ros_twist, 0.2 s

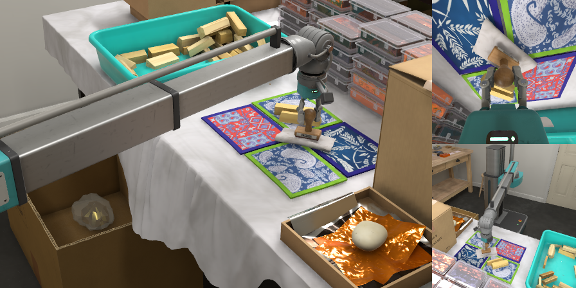R 271 -1072 68, -1 0 -100, 20 98 0, 29. Camera -865 -162 888, 74 -42 -53, -50 -87 -1

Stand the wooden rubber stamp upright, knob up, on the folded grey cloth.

twist: {linear: {x: 0.000, y: -0.002, z: -0.023}, angular: {x: 0.00, y: 0.00, z: 0.00}}
gripper: {position: 0.000}
